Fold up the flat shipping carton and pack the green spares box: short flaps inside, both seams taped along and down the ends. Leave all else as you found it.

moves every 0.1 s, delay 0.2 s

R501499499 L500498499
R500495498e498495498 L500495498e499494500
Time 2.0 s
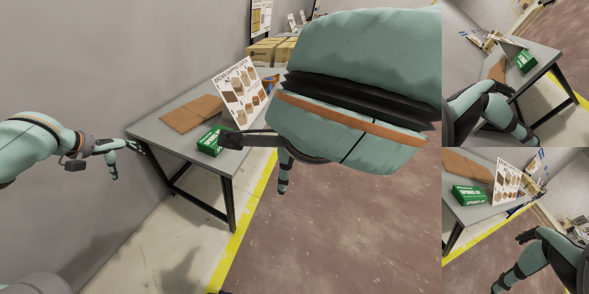C542 R523554293503600501539498592081t513490603i518589604m503589605e583497247 L421576323500600499458499409080t513510603i518411604m503410605e365554250 E525529

R500487497501500500500e495484493 L500487497501500500500e498483498
R500478496e494474489 L500478497e497472497
R499473496e493470488 L500473497e497467499
R500472497e493471488 L500472497e498469501
R501476499e495475491 L501476499500500500500e498473502
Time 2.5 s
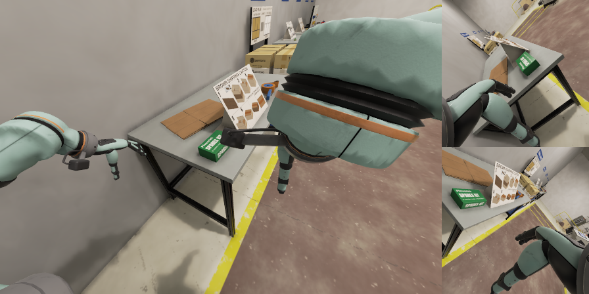C541 R525554296503600502540497592081t513490603i518589604m503589605e583497247 L422577326500600500458500409080t513510603i518411604m503410605e366554252 E525529

R502480501e495477494 L501480501e498475502
R502483501e495477495 L501481501e498474501
R501487500e495480497 L501485499e498476501
R501494500500500500500e496488499 L501493499
L501498499500500500500
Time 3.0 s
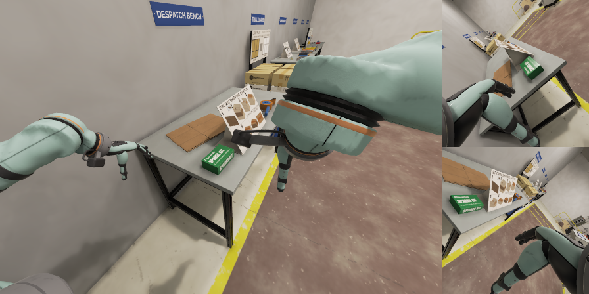C537 R529558303503600501540498592081t513490603i518589604m503589605e584497249 L426580335500600500457500410080t513510603i518411604m503410605e369554261 E525529

hold
hold
hold
L500485498504511504500
L500473499507521507500
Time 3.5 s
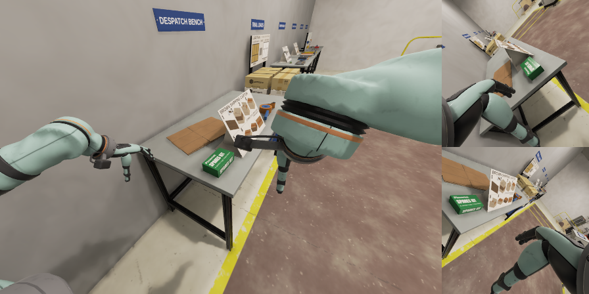C537 R529560305503600501540498592081t513490603i518589604m503589605e583496249 L427582336500600499457500410080t513510603i518411604m503410605e369552262 E525529

L501469500508525508500
L500470501509525508500
L500470501509525508500
L499470500508525508500
L499470499508525508500
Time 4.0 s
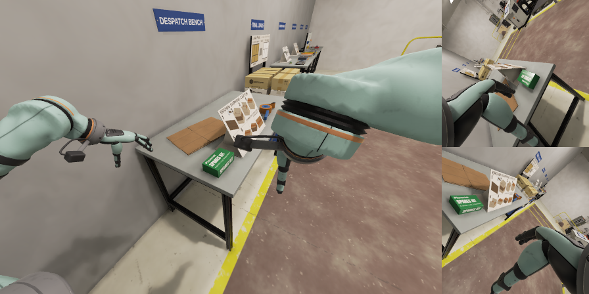C537 R529560305503600501540498592081t513490603i518589604m503589605e584496249 L427568338490598516425503434080t513510603i518411604m503410605e369553265 E525529

L499472499508523507500
L499482499505514504500
hold
hold
hold
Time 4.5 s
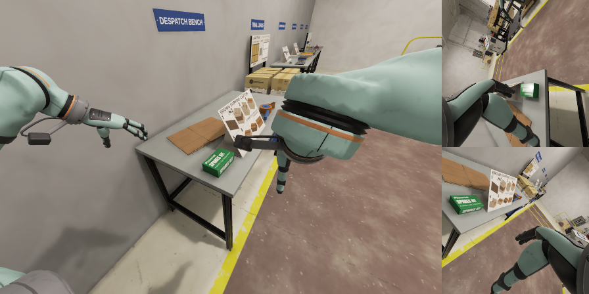C537 R529560305503600501540498592081t513490603i518589604m503589605e583496249 L426556339488594532406499466080t513510603i518411604m503410605e371550270 E525529

hold
hold
L501497498
L501497497
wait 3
R499499498500500501500
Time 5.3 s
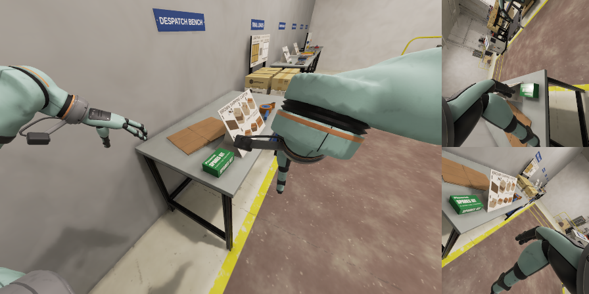C537 R529560305503600501540498592081t513490603i518589604m503589605e584496249 L426556339488594531406499466080t513510603i518411604m503410605e371550270 E525529

R495500497499502505500
R488502496497504510500e499502503
R480504495496506516500e497502504
R472504494494509522500e499505506
R465503492491512527500e498508509
R457500491488516532500e498509510
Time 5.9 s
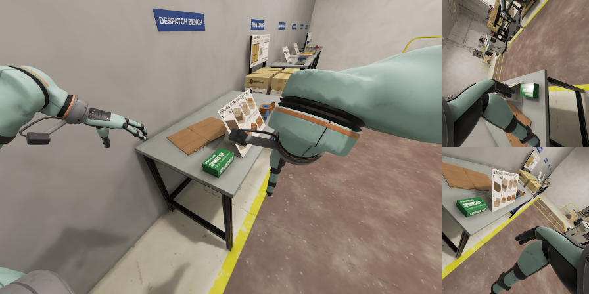C537 R523561304488599497545508589081t513490603i518589604m503590605e583497250 L426556339488594531406499466080t513510603i518411604m503410605e371550270 E525529

R451494490485520538500e498510511
R447487490480525542500e499512512
R445478492474529545500e498514513
R446469496467533548500e498515513
R450459502460536550500e498517514
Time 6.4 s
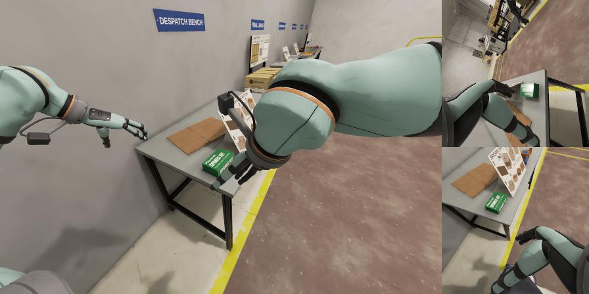C537 R496558300429569490550560562081t513490603i518589604m503590605e582502256 L426556339488594531406499466080t513510603i518411604m503410605e371550270 E525529

R457452510453538551500e498519515
R467448519446539551500e498521515
R478448528439538552500e498521514
R491453536433536553500e498524515
R502462543430534552500
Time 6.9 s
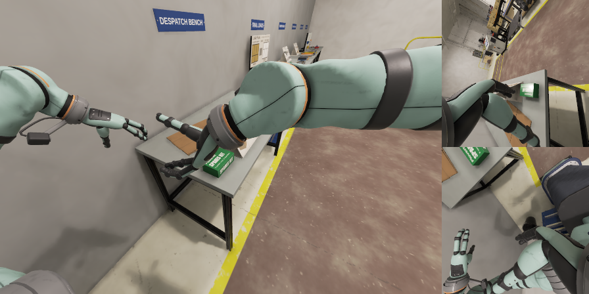C537 R469532307406491534481594472081t513490603i518589604m503590605e579509263 L426556339488594531406499466080t513510603i518411604m503410605e371550270 E525529

R511473546428531553500
R519486546428529554500e496528514
R524500544429527553500e496525512 Le500500500
R525512540432525552500e495524511
R524521533436525549500e494523510
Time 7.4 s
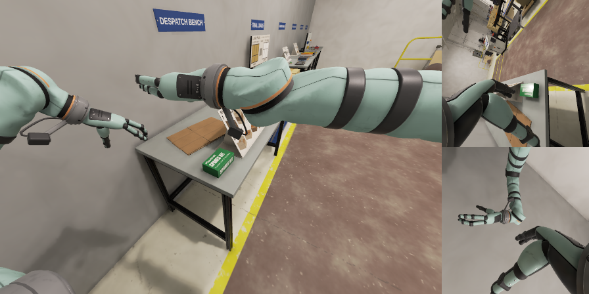C537 R474518333457517589414464464081t513490603i518589604m503590605e578521270 L426556339488594531406499466080t513510603i518411604m503410605e371550270 E525529

R522528525440525545500e493521509
R519532516444524541500e493520508
R517534509449524536500e493518507 L500498498
R514533503454522531500
R511531498460520526500
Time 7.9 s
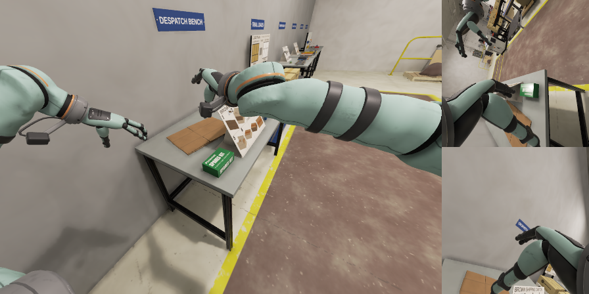C537 R485533348448569551484434574081t513490603i518589604m503590605e575532274 L426556339488594531406499466080t513510603i518411604m503410605e371550270 E525529

R507527495465518520500
R505521493471515515500e494509503
R504516492477511511500e495510503
R503511493484508508500e495506503
R502506495490505504500e497503501
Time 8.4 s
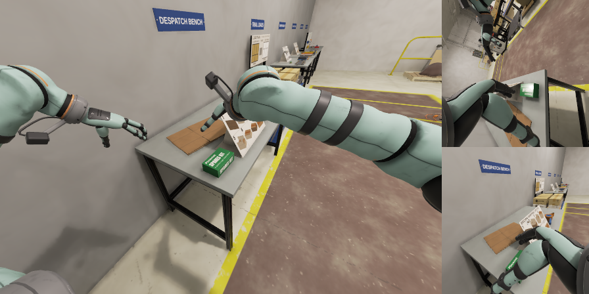C537 R488549346428566521533506594081t513490603i518589604m503590605e573538276 L426556339488594531406499466080t513510603i518411604m503410605e371550270 E525529

R501502497496502501500
hold
R501498498500500500500
hold
hold
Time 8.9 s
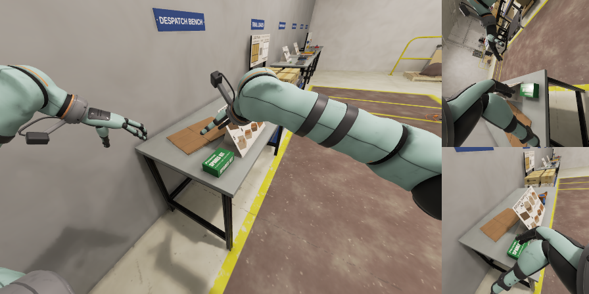C537 R489552344425564516540525588081t513490603i518589604m503590605e573540276 L426556339488594531406499466080t513510603i518411604m503410605e371550270 E525529

hold
hold
R501497497
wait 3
E493501
E470504
E440508
